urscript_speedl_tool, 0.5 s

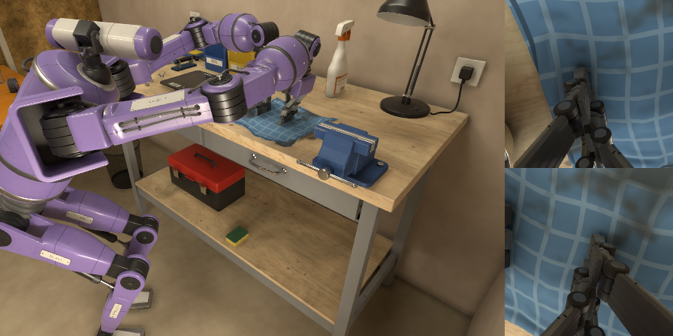R 113 480 1034, -15 98 14, 72 21 -66, 0. L 40 480 1109, 0 100 0, 74 0 -67, 0. Camera 1397, 0 55 84, 100 0 0

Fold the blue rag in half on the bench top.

speedl(in_tool([0.000, 0.000, 0.000, 0.00, 0.00, 0.00]), a=5) # right
rq_move(255) # right
speedl(in_tool([0.001, -0.018, 0.004, 0.00, 0.00, 0.00]), a=5) # left
rq_move(255) # left
